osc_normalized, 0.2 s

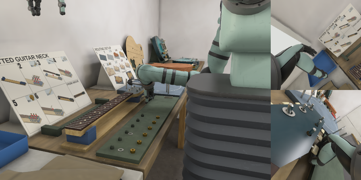R 386 -310 -17, 0 -1 -100, -5 -100 1, 8, tips 14 24 90, 15 54 92, 5 36 62. L 501 255 389, 0 0 -100, -100 0 0, 70, tips 12 2 105, 18 -80 105, 3 -81 105. Base. Camera 77 774 329, 32 -92 -24, -94 -33 0

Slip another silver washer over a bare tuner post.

[0.000, 0.000, 0.000, 0.000, 0.000, 0.000, 0.90, 0.000, 0.010, 0.000, 0.002, -0.016, 0.001, 0.000, 0.000, 0.000, 0.000, 0.000, 0.000, 0.000, 0.000, 0.000, -0.73, 0.000, 0.000, 0.000, 0.000, 0.000, 0.000, 0.000, 0.000, 0.000, 0.000, 0.000, 0.000]
